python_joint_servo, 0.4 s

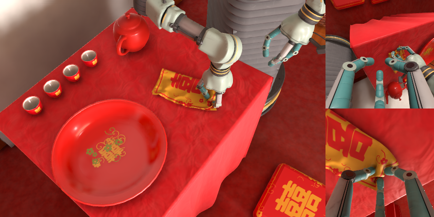R joints 92 43 -101 92 -121 100 138, 529 -271 14, -2 -5 -100, 50 87 -6, 25, tips 0 -21 146, 17 11 145, -17 11 144. L joints 94 14 -84 94 -110 85 28, 499 -89 143, 7 -42 -90, 88 -40 25, 30, tips 0 23 147, 20 -12 146, -20 -12 147. Torso joints 190. Camera 1092 -439 831, -55 -1 -83, 10 99 -7
right.servo_j([1.601, 0.752, -1.757, 1.603, -2.112, 1.751, 2.402])
right.gripper.move(0.025)
right.move_thumb(0.000, -0.021, 0.146)
right.move_index(0.017, 0.011, 0.145)
right.move_middle(-0.017, 0.011, 0.144)
left.servo_j([1.638, 0.248, -1.459, 1.633, -1.921, 1.482, 0.492])
left.gripper.move(0.030)
left.move_thumb(0.000, 0.023, 0.147)
left.move_index(0.020, -0.012, 0.146)
left.move_middle(-0.020, -0.012, 0.147)
torso.move(0.190)

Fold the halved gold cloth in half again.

right.servo_j([1.593, 0.768, -1.762, 1.615, -2.117, 1.746, 2.401])
right.gripper.move(0.011)
right.move_thumb(0.000, 0.007, 0.131)
right.move_index(-0.014, -0.008, 0.122)
right.move_middle(0.015, -0.008, 0.123)
left.move_thumb(0.000, 0.023, 0.146)
